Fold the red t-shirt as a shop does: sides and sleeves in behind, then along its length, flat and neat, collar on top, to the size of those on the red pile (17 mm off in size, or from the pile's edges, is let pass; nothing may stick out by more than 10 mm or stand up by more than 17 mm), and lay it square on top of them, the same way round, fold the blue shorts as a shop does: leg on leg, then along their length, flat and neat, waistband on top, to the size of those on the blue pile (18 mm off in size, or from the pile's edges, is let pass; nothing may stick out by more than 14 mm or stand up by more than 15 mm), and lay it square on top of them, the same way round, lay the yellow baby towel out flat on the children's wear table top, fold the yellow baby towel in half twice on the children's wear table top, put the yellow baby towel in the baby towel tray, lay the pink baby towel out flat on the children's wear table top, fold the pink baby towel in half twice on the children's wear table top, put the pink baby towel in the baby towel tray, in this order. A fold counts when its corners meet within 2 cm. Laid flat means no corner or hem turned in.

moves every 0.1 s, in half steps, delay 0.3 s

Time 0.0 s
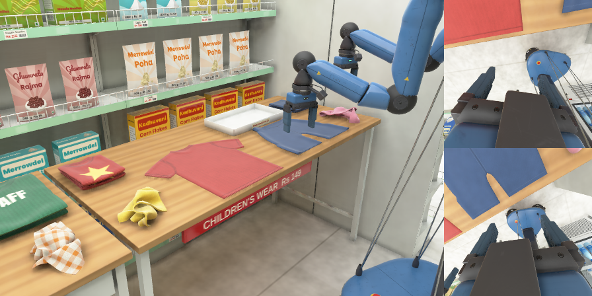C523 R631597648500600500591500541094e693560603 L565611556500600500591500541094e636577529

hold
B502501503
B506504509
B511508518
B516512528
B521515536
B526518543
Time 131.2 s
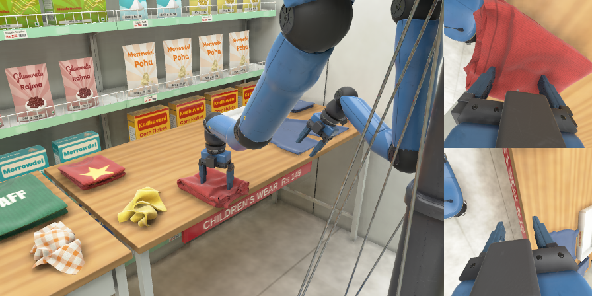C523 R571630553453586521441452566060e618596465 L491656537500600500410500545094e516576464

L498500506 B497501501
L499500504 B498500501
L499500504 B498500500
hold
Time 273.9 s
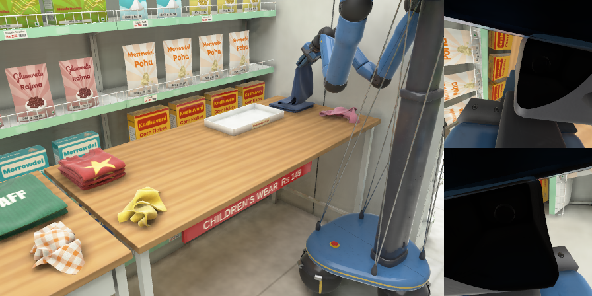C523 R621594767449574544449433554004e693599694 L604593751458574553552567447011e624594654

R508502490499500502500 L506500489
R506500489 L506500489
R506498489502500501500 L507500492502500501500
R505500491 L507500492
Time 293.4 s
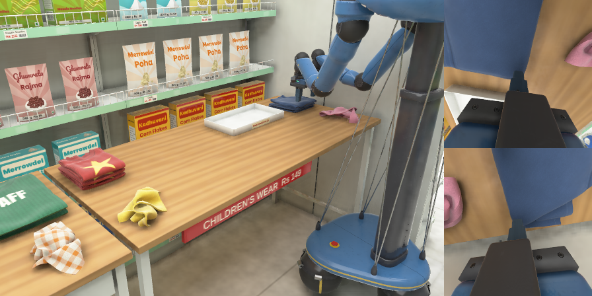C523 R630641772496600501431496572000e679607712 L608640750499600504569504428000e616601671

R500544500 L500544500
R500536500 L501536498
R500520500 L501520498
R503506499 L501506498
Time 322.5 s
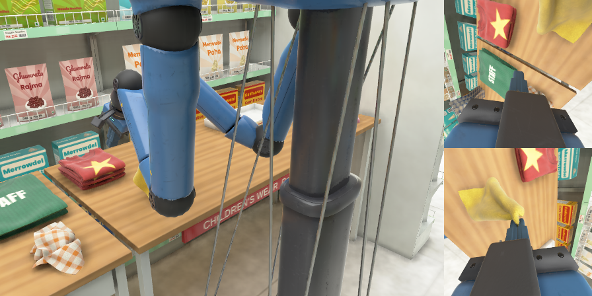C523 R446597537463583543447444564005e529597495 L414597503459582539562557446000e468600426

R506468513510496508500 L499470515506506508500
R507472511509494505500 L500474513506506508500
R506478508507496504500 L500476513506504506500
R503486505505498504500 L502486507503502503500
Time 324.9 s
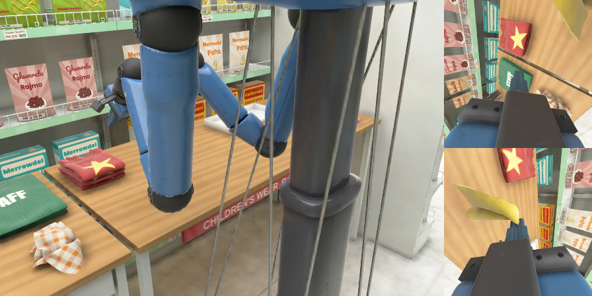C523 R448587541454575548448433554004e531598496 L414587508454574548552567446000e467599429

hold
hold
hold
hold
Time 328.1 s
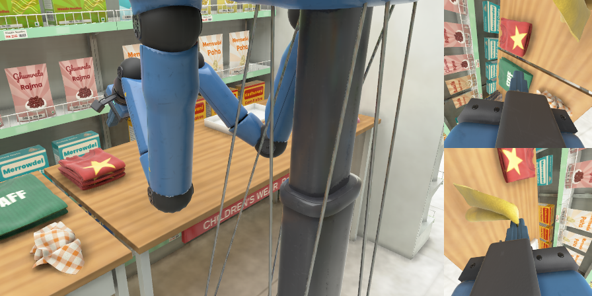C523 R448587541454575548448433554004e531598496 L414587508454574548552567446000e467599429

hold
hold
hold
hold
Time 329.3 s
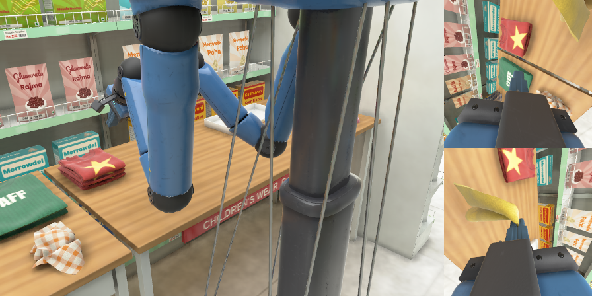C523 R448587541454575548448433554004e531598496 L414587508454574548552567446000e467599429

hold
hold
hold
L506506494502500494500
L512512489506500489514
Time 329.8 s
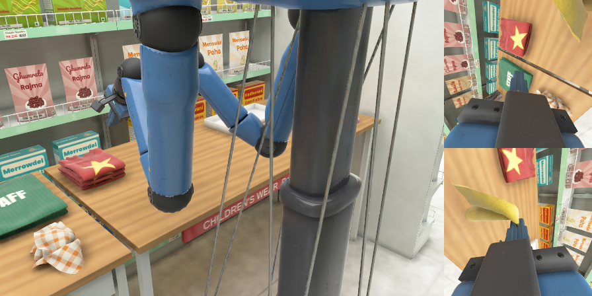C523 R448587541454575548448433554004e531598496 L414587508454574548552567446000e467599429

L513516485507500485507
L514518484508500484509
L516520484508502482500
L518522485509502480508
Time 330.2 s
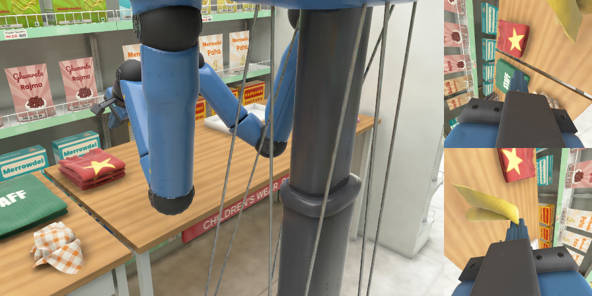C523 R448587541454575548448433554004e531598496 L416589506459576551556565449000e468600425

L518522485510500478500
L520524484508500475504
L520524484510500476500
L520524486511500474504
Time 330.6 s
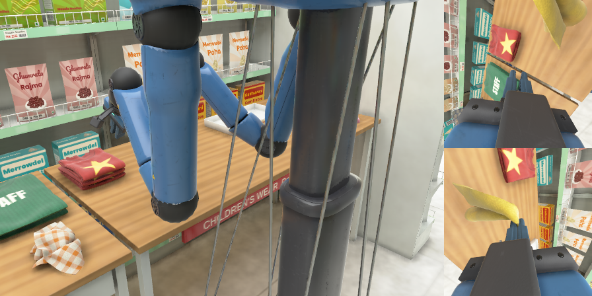C523 R448587541454575548448433554004e531598496 L420595503473578557567557453015e471600419

L519526487511500472500
L518526489511500472505
L518524489511500472500
L518526491512502470504
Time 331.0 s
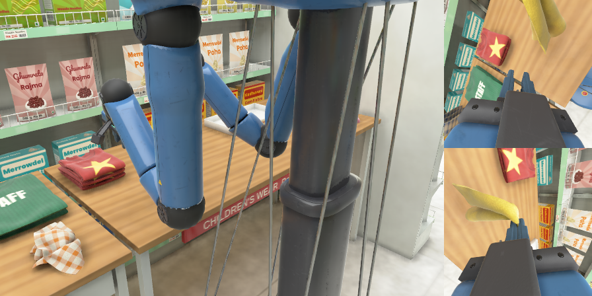C523 R448587541454575548448433554004e531598496 L425601499489577563578546458024e475600413

L515526492514502471500
L515524494514500471505
L516524497512500470500
L513524500512500470504
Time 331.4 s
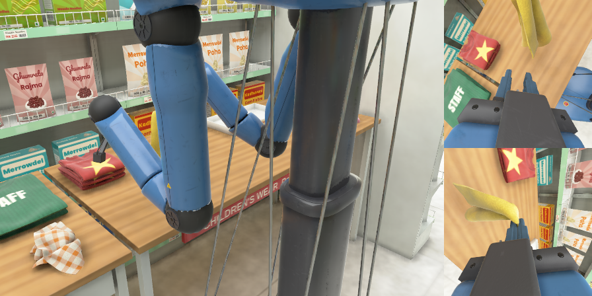C523 R448587541454575548448433554004e531598496 L428606498505571570585533460028e480600410

L510522501512500470500
L509520503512502470500
L509520505511502474500
L508518507510500478504
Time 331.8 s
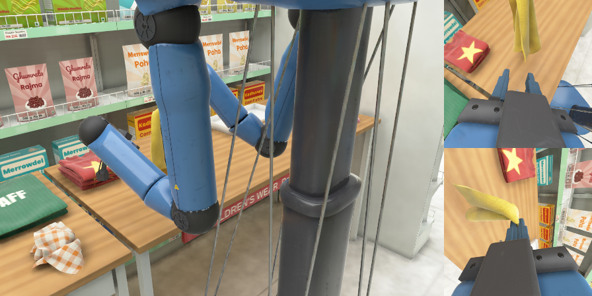C523 R448587541454575548448433554004e531598496 L431612498522560577592514463037e482600410

L509516510509500480500
L511514512508500484500
L509514516505500485500
L509512518504500487500
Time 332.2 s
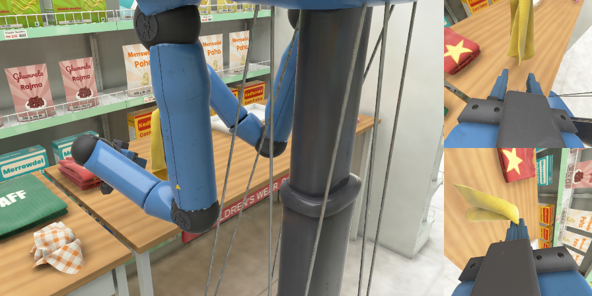C523 R448587541454575548448433554004e531598496 L433615499531550581593502463041e482600410

L509510518506500489500
L509510518506500489500
L509510518504500489500
L507508517504500489504
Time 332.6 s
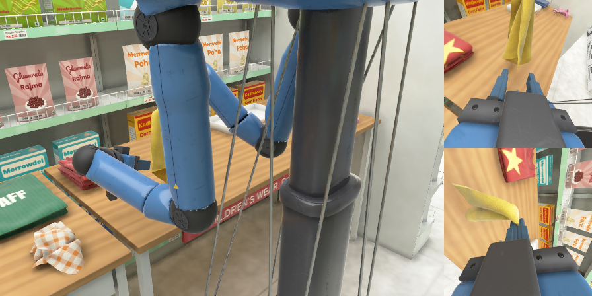C523 R448587541454575548448433554004e531598496 L435619504537542583593493463041e481600411

L505506516505500491500
L504504514503500492500
L504502508
hold
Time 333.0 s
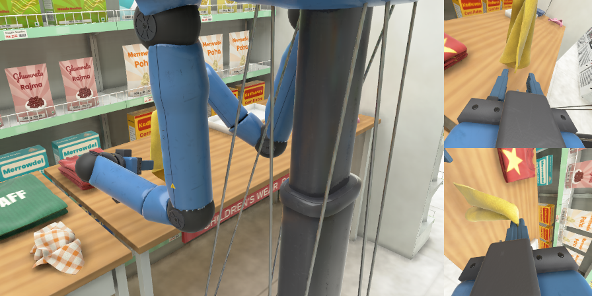C523 R448587541454575548448433554004e531598496 L436620507539537584592488462041e479600412

hold
hold
hold
hold
L502502507
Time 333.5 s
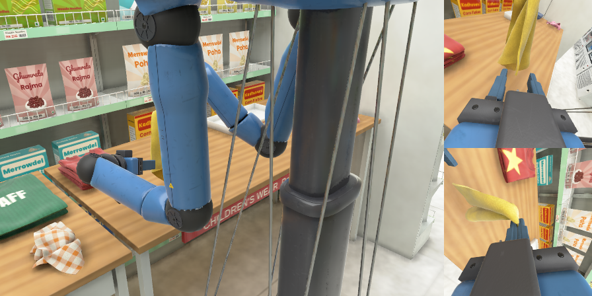C523 R448587541454575548448433554004e531598496 L437621508540536584592486462045e478600412

L506504513502500501495
L507506517
L508508520500500500491
L509508522
L511510523500500500488
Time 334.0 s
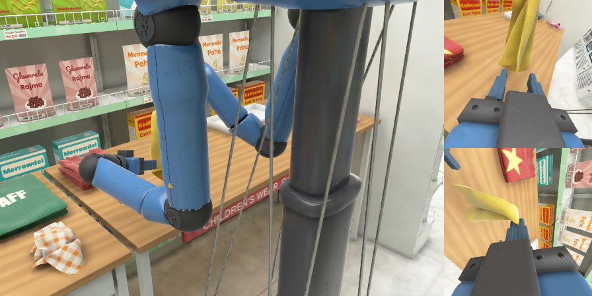C523 R448587541454575548448433554004e531598496 L438622511540536584592487462045e478600412

L511510523
L511510523
L511508523
L510508520500500500495
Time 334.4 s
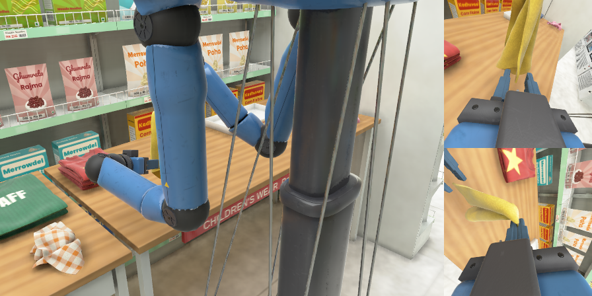C523 R448587541454575548448433554004e531598496 L441624517540536584592486462033e476600413

L507506517
L506504515
hold
hold
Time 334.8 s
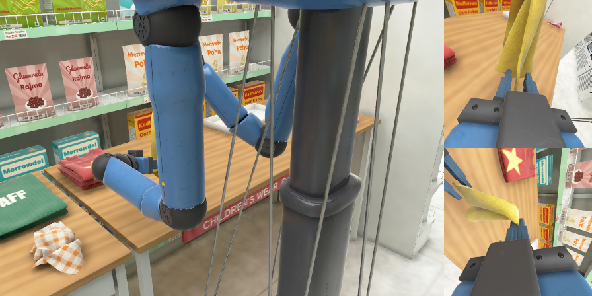C523 R448587541454575548448433554004e531598496 L442626521540536584592486462028e475600414

L500500500500500500486
hold
hold
hold
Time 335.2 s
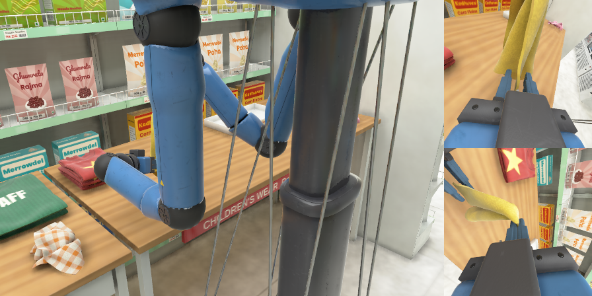C523 R448587541454575548448433554004e531598496 L443626522540536584592486462015e474600414

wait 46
L500498500500500500493
L500498500500500500493
L501500498500500500493
hold
L500500500
hold
hold
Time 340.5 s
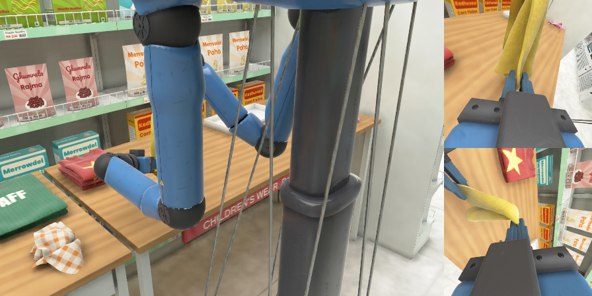C523 R448587541454575548448433554004e531598496 L443626521540536584591486462007e475600414

hold
hold
hold
hold
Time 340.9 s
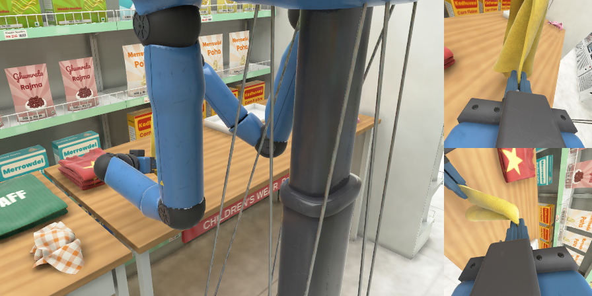C523 R448587541454575548448433554004e531598496 L443626522540536584591486462007e474600414

hold
hold
hold
hold
hold
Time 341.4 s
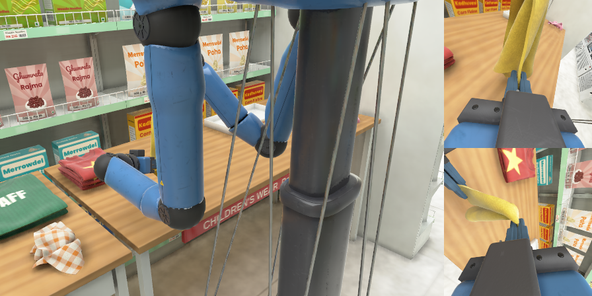C523 R448587541454575548448433554004e531598496 L443626522540536584591486462007e474600414

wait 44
L495496496498500506500
L491492490495500509500
L487490489494500511500
L485488489496500513500
L485488489495500515500
L485488489492500516500
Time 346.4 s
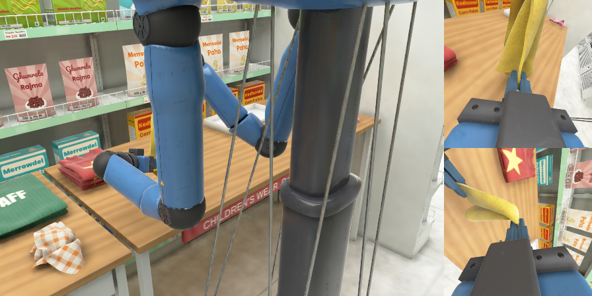C523 R448587541454575548448433554004e531598496 L441625520538540583592490462007e475600414

L483486488492500518500
L481484487492498518500
L481482487492498518500
L481480487491500520500
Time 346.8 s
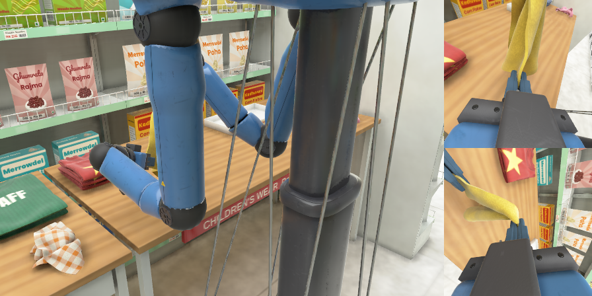C523 R448587541454575548448433554004e531598496 L437622517532549581593501463007e475600414

L481480487490500522500
L479480487492500523500
L479478487490500524500
L479476489490500524500
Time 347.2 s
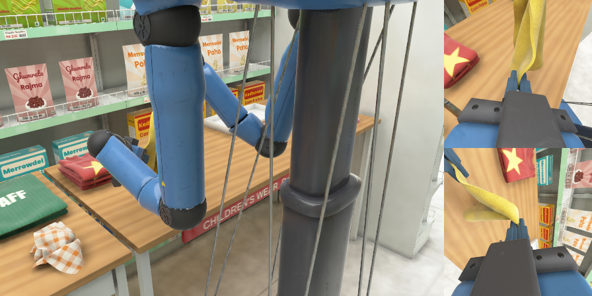C523 R448587541454575548448433554004e531598496 L433618515525558578592511463007e475600414

L480476489490500524500
L480476489490500524500
L480474491490500524500
L482474492489500526500
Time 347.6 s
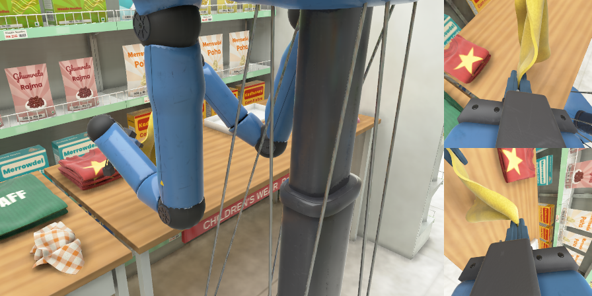C523 R448587541454575548448433554004e531598496 L428613512513567573589525462007e474600415

L482474492489500526500
L482472492490498524500
L484472492490500524500
L483472494490500524500
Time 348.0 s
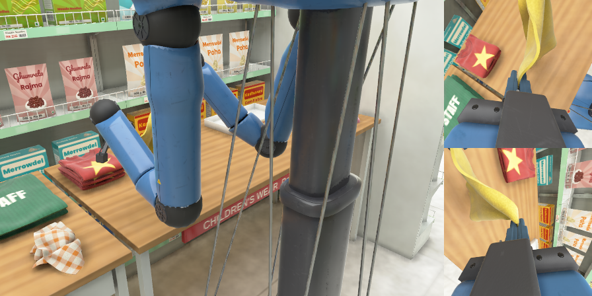C523 R448587541454575548448433554004e531598496 L424608510499574567583538459007e472600417

L482472496490500524500
L482472496490500522500
L484474497490500522500
L487474496490498522500
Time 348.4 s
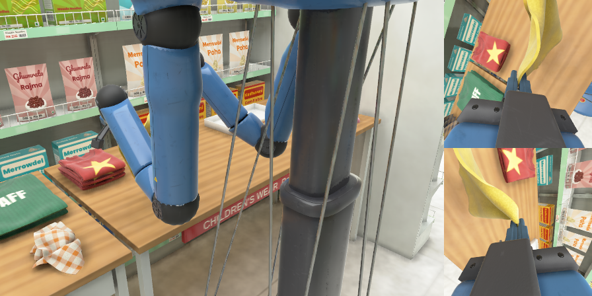C523 R448587541454575548448433554004e531598496 L420602508485577562575550456007e470600420

L489474496491498520500
L488474498492500518500
L488476498494500519500
L490478499494500517500
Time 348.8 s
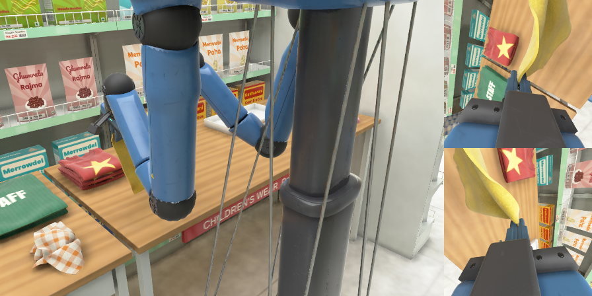C523 R448587541454575548448433554004e531598496 L416595507470578555565559452007e468600423

L492480499493500515500
L493480502493500515500
L493482502496500513500
L494486500496500511500
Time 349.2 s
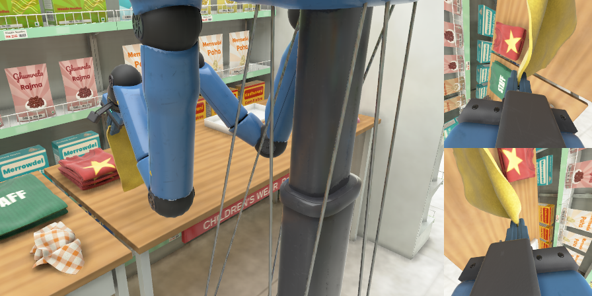C523 R448587541454575548448433554004e531598496 L414590507460576551557564449007e467599426

L496490499
hold
L500500500
hold
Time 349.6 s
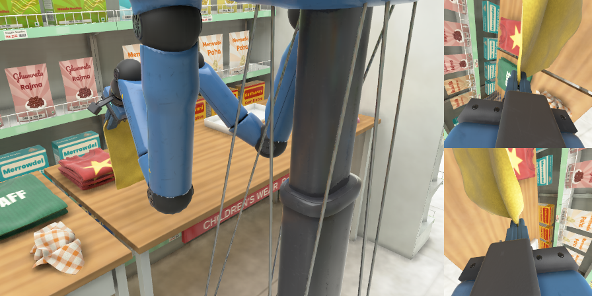C523 R448587541454575548448433554004e531598496 L413587507454574549552567447007e467599428

hold
hold
hold
hold
